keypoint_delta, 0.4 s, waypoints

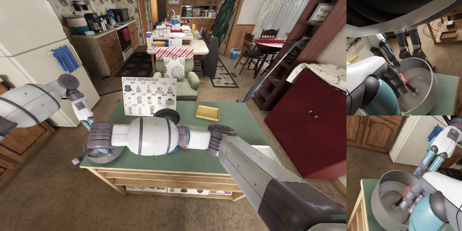R -333 544 295, 0 100 0, -71 0 71, 47, tips 21 24 153, 30 91 154, 5 92 154. L -471 524 432, -1 100 1, -71 -1 70, 47, tips 21 -24 153, 30 -91 154, 6 -92 154. Base. Head 0 45. Camera 1459, 0 71 71, 100 0 0

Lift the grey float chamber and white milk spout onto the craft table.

R531390521498501505501500495t500500500i500499500m500500500 L516415515483501474523499523t500500500i500500500m500501500 B500500500
